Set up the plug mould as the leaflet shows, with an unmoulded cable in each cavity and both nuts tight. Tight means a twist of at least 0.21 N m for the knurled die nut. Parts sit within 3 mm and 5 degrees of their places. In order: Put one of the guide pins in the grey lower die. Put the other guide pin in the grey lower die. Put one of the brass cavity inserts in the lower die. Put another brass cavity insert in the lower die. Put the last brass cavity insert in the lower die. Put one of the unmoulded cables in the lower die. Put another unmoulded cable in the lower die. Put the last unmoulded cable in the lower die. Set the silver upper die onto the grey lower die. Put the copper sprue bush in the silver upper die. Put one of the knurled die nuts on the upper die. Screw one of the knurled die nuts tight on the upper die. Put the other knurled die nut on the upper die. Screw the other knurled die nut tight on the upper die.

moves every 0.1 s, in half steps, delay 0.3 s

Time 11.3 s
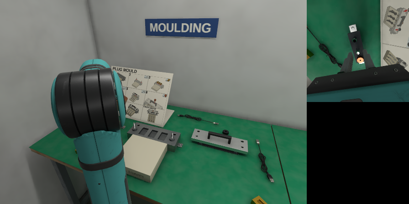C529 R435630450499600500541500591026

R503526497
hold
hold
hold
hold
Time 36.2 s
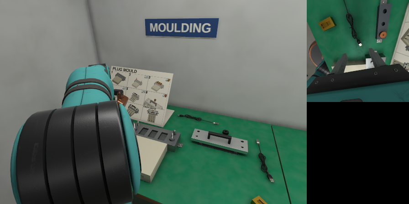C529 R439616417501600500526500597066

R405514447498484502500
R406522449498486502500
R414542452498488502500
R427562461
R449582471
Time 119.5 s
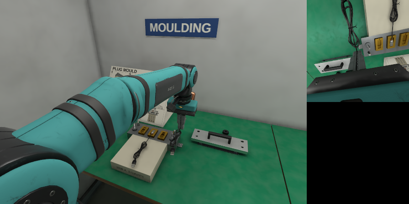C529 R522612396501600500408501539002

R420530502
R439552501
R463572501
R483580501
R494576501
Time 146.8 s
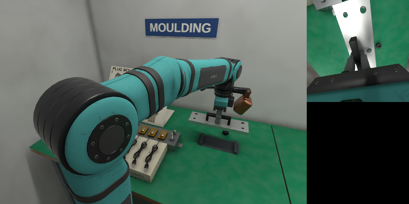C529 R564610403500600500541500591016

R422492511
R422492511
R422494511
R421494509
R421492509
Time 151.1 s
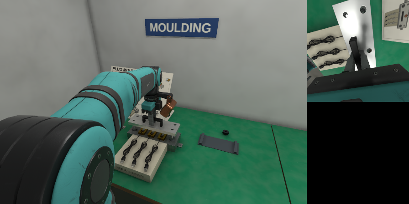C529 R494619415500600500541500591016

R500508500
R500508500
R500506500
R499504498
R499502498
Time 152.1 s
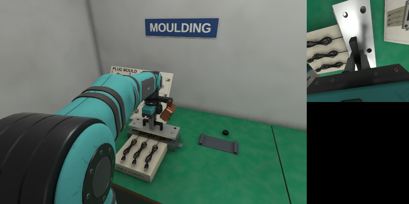C529 R494624415500600500541500591016

hold
R501498497
R501498497
R501500497
R499500498
R499502498502500499500
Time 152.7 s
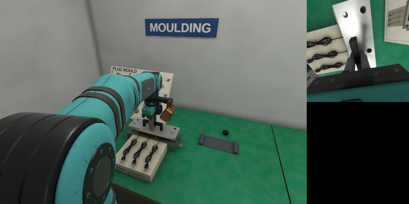C529 R494625415500600500541500591016

R499504498
R500504500
R500504500
R500502500
R499502498
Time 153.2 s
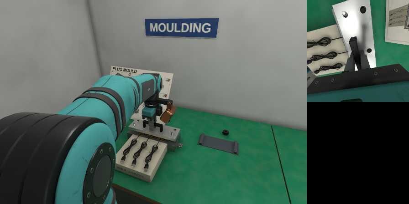C529 R494627415500600500541500591016

hold
R499504498
hold
hold
R499500498
R499500498500500500518
R499498498
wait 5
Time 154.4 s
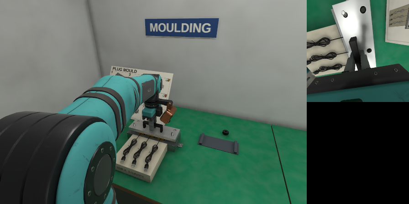C529 R494627415500600500541500591024

hold
R499492498
R499486498
R499474498
R499462498
R501446497
R499434498500498500500
R495426502500486500500
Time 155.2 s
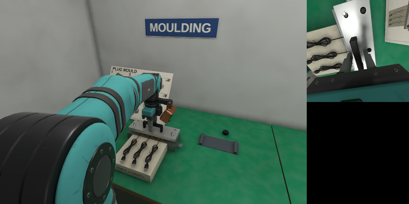C529 R494626415500600500541500591034

R485426507500472500503
R470434517500460500500
R456446524500452500500
R445464532500450500500
R437480537500448500500
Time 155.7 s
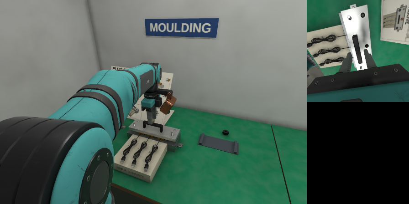C529 R493614415500600500536500593037

R434490538500448500500
R430496540500448502503
R432496541500448502500
R431498542500448502500
R432498541500448500500
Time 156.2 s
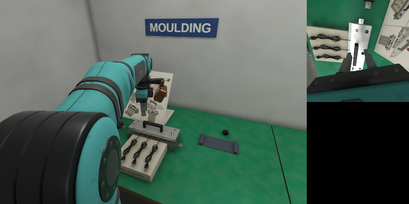C529 R483607422501600500504500600037

R430498541500448500503
R430498541502450500500
R431500539502450501500
R430500541502450501500
R432500541499448502500
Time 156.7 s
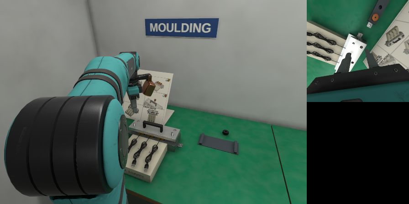C529 R469607431501600500466501594043

R431502541499448502500
R432506541499448502500
R435516539502448501500
R440528535501448501500
R452544528501448501500
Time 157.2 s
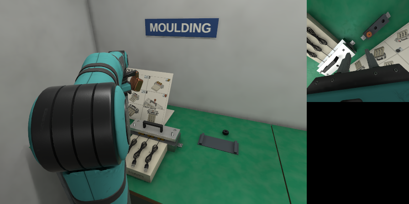C529 R455607439501600500436501577043

R464558520500450500500
R478568511500458500500
R489572505501468502500
R496574500501480502500
R499574498
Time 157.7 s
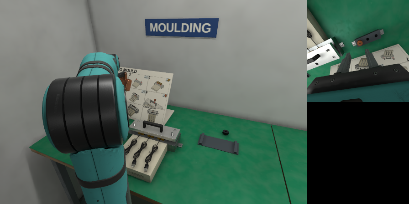C529 R446614445501600500416501554043

R501566497
R501556497
R501542497
R501528497
hold
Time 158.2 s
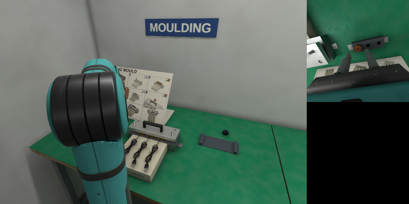C529 R444628446500600500409500541043

hold
hold
hold
R500508500500500500497
R500516500500500500495
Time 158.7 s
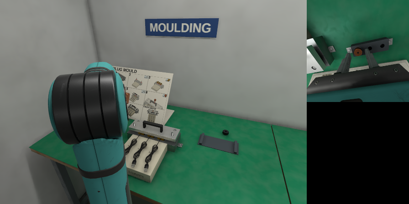C529 R444634446500600500409500541043

R500524500
R500526500
hold
R501510497
R501502497
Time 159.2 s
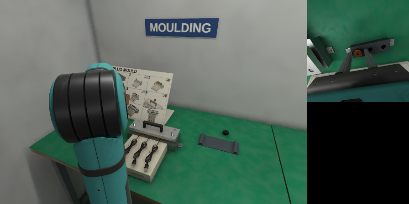C529 R444637446500600500409500541038

hold
hold
R501498497500500500462
hold
hold
hold
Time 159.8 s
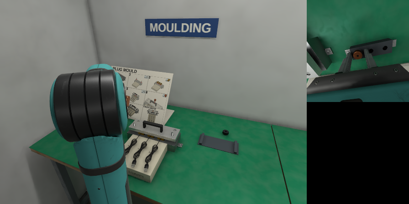C529 R444639446500600500409500541038

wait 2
R500492500
R500484500
R502470499
R501456497
R501438497
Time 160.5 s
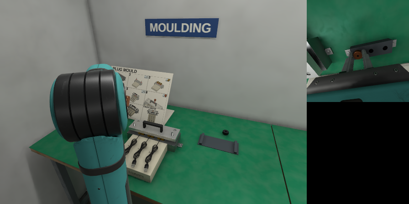C529 R444639446500600500409500541025

R501424497
R501414497
R505410498
R515412493
R529418487
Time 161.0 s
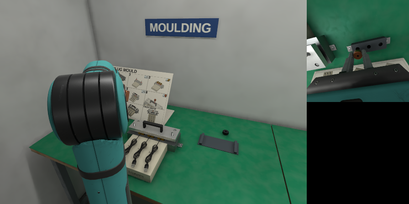C529 R444629446500600500409500541025

R547436479
R564456471
R577476466
R581488461
R584494462
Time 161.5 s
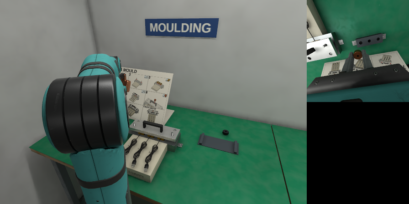C529 R449614444500600500409500541025

R584494462
R586496462
R586498462
R586496462
R586498462
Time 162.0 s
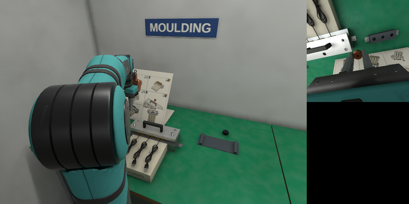C529 R466612437500600500409500541025

R584498462
R584496462
R585498460
R583502461
R576518464
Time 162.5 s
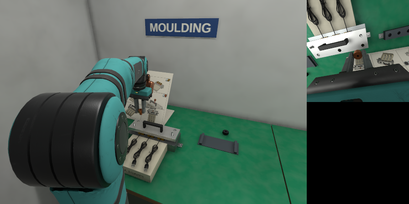C529 R482612430500600500409499541025

R564532471
R542546481
R523550488
R510542493
R503530497
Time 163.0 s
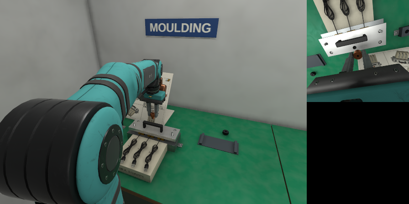C529 R495615424500600500409500541025

R499516498
hold
hold
hold
hold
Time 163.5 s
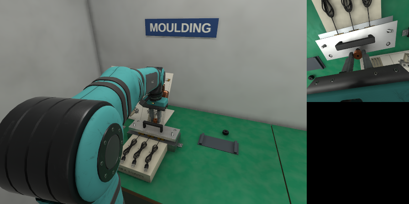C529 R497623423500600500409500541025

R501498497
R501500497
R501502497
R499504498
R499506498
R499508498
R499508498
R500506500
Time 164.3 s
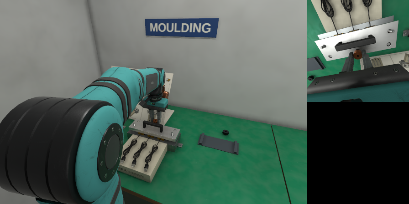C529 R497623423500600500409500541025

R500504500
hold
hold
hold
R499500498
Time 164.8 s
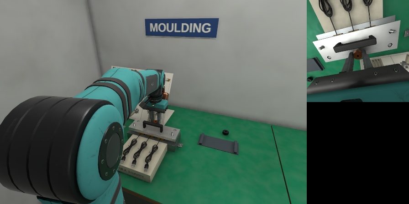C529 R497625423500600500409500541025

hold
R499502498
R499504498
R499506498
R499508498
R499510498
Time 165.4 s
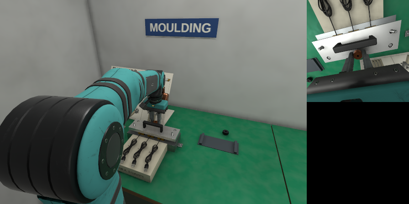C529 R497626423500600500409500541025

R499510498
R499512498
R502512499
R502512499
R502514499
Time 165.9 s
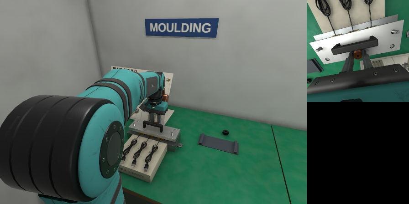C529 R497628423500600500409500541025

R501516497
hold
hold
hold
R501512497
R501506497
R501502497
R501498497
hold
hold
hold
R499498498500500500515
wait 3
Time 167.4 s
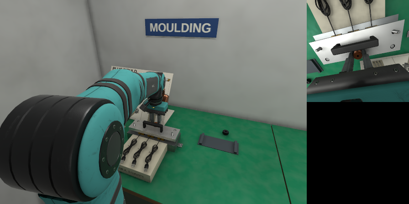C529 R497628423500600500409500541025

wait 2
R501492497
R501484497
R499470498
R499454498
R502434499
R511422500
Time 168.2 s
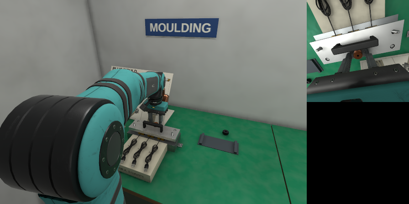C529 R497627423500600500409500541040

R534430498
R560444497
R582466496500498500500
R592482496500494500503
R599492495499480498500
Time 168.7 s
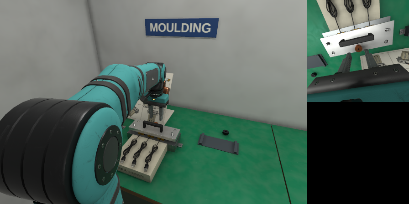C529 R499616423500600500409500541040

R601496497501466497500
R601498498499454498500
R601498496499450498500
R601498496499448498500
R601496495500446500503
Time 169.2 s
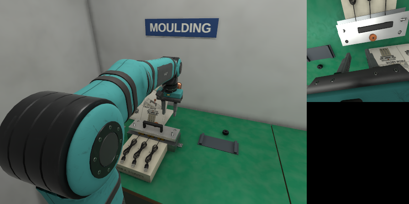C529 R516612423500600500406500533043

R600498496500446500500
R600498495500446500503
R600496497500446498500
R601498496500446498500
R600496497500446498500
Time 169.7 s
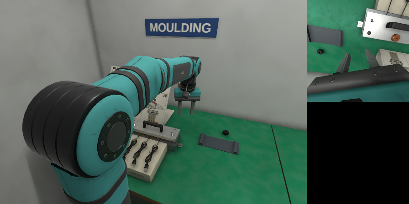C529 R537612423499600500400499495047

R599498498500446498500
R599498497501448498500
R598498495501448498500
R597500495500446500500
R597502495500446500500
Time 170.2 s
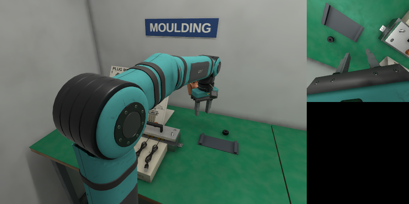C529 R555612422500600500407500464047

R595514498500446500500
R590526498500446497500
R576548499500446497500
R559564498500448497500
R540580498500450500500
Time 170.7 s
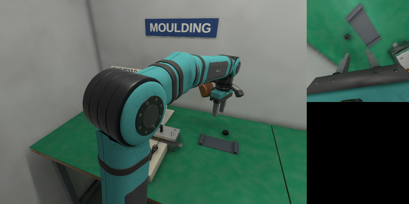C529 R576613422499600500428500431047

R523588498500456500500
R511592498500470500500
R504592498
R499582498
R497570499
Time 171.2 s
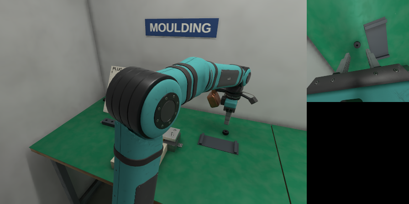C529 R586625422500600500453500412047

R497552499
R497534499
R499518498
hold
hold
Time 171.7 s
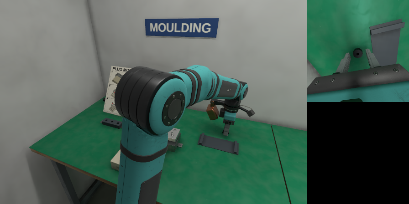C529 R586642422500600500459500409047

R497498499
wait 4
R497496499
hold
hold
R497496499500498500460
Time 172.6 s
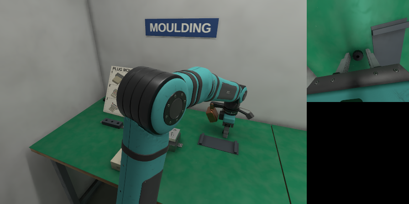C529 R586644422500600500459500409047

R497496499500498500460
R497496499500500500465
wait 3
R498492496
R498484496
R498468496
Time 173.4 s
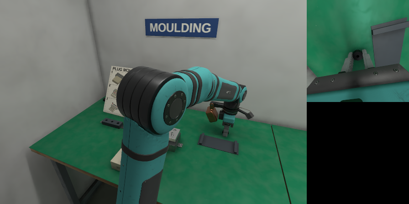C529 R586644422500600500459500409028

R499454498
R499436498
R500422500499498498500
R499412498499492498500
R497406499500484500500
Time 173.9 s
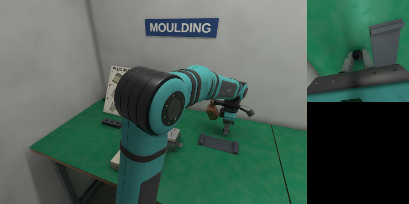C529 R586639422500600500459500409028

R495402498502472499500
R487404495500464500500
R466414489500458500500
R447430485500456500500
R427452479500456500500
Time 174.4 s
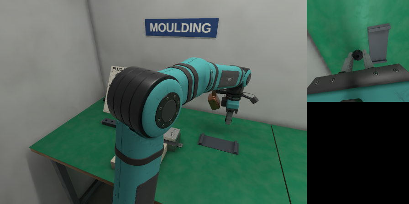C529 R586621422500600501470501405028

R414472476500456500500
R408488474500454500500
R406494474500454500500
R406496475500454500500
R403496475500456500500
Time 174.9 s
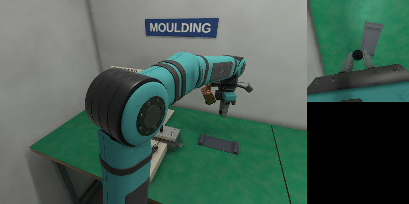C529 R575612419500600500496500400028

R404496475500456500500
R405498473500456500500
R406498473500454502500
R406498473499454502500
R405498473499454502500
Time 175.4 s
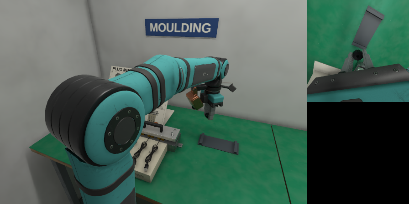C529 R557612414501600500526500404028

R405498473500456500500
R406498473500456500500
R405498471500456500500
R404496473500454500500
R407500473500456500500
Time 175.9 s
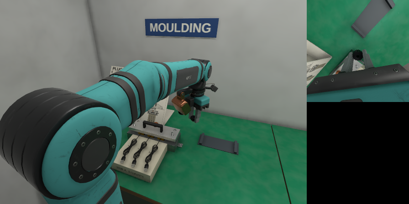C529 R539612410500600500554500416028

R413514477502464501500
R425530479500474503500
R445542485
R465548490
R483540496
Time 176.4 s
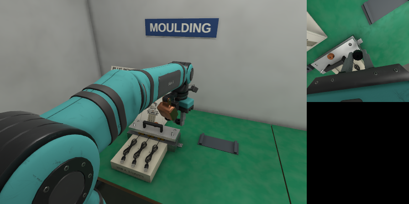C529 R521613405501600501575500434028

R493530498500498500500
hold
R499508498
hold
hold
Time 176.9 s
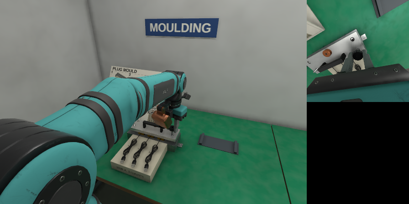C529 R516621404500600500578500438028

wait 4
R500498497
hold
hold
R500498497
hold
hold
R500500497
hold
R498502497
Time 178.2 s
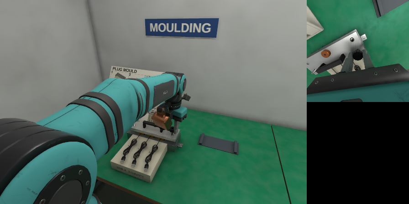C529 R516622404500600500578500438028

R499504498
R499504498
hold
R499502498
hold
hold
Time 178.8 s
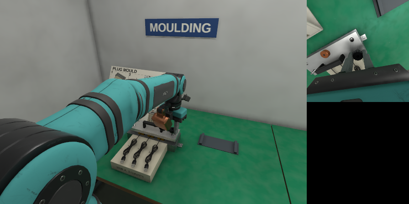C529 R516623403500600500578500438028

R500500497
hold
hold
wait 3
R499502498
R499504498
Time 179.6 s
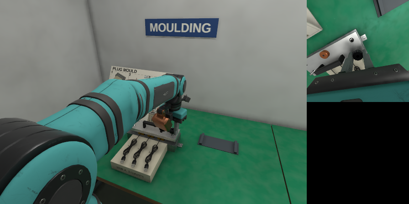C529 R516624403500600500578500438028

R499506498
R499504498
R499504498
hold
hold
hold
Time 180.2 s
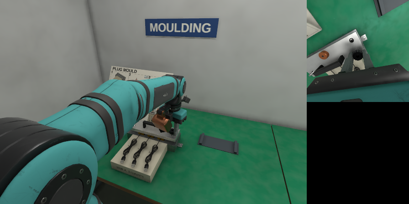C529 R516625403500600500578500438028

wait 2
R499500498
R500502497
R500504497
R500504497
hold
R500506497
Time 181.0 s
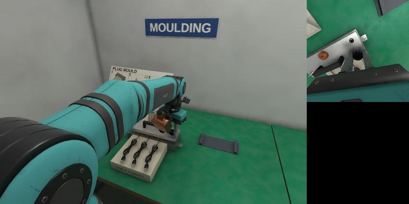C529 R516626403500600500578500438028

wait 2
R499506498500510500505
R499506498500520500500
R499506498500542500500
R499506498500564500500
R499506499500586500500
R500506500500600500500
R500506500500610500500
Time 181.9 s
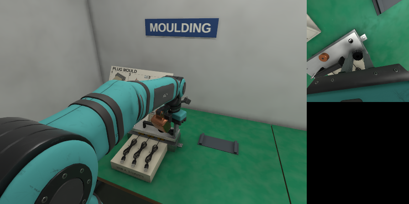C529 R516626403500600500570500429028

R500506500500614500500
R500506500502616501500
R500504500502618500500
R500504500502618500500
R500504498500618500500
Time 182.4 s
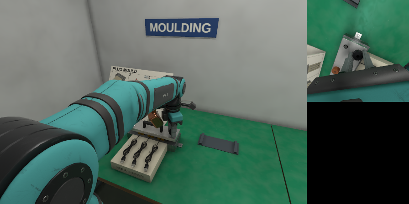C529 R516626404500600500518500402028

R500504500500618500500
R500504500500618500500
R502504499502618499500
R501504499501616499500
R501504498500616500500
